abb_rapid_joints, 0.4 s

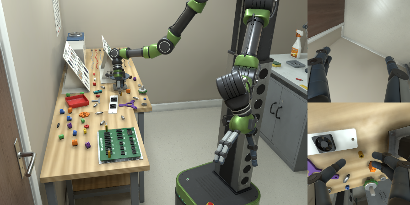R joints 41 26 55 30 -95 72, 486 -521 849, -11 -9 -99, -38 -92 12, 59, tips 0 -39 139, 12 38 140, -12 37 139. L joints 41 37 76 -30 -114 -46, 532 686 1089, 33 34 -88, -94 6 -33, 126, tips 0 75 145, 12 -74 147, -12 -74 147. Torso joints 748. Base. Camera 1101 1258 1654, -40 -81 -43, -90 44 1
T_ROB_R: MoveAbsJ [40.7,25.9,55.3,30.1,-95.2,72.5], vmax, fine, tool0;
T_ROB_R: g_MoveTo 58.9;
T_ROB_R: Set_thumb [0.0,-38.7,139.4];
T_ROB_R: Set_index [11.5,37.6,140.1];
T_ROB_R: Set_middle [-11.5,36.8,139.0];
T_ROB_L: MoveAbsJ [41.0,36.5,76.4,-30.0,-113.7,-46.0], vmax, fine, tool0;
T_ROB_L: g_MoveTo 126.1;
T_ROB_L: Set_thumb [0.0,75.2,145.4];
T_ROB_L: Set_index [11.5,-74.1,146.5];
T_ROB_L: Set_middle [-11.5,-74.1,146.5];
Set_torso [748.3];
Set_base [0.0,0.0,0.0];

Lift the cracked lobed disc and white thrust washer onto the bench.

T_ROB_R: MoveAbsJ [42.9,24.0,66.4,33.7,-103.0,76.4], vmax, fine, tool0;
T_ROB_R: g_MoveTo 43.0;
T_ROB_R: Set_thumb [0.0,-28.6,136.5];
T_ROB_R: Set_index [11.5,30.6,138.2];
T_ROB_R: Set_middle [-11.5,30.9,137.8];
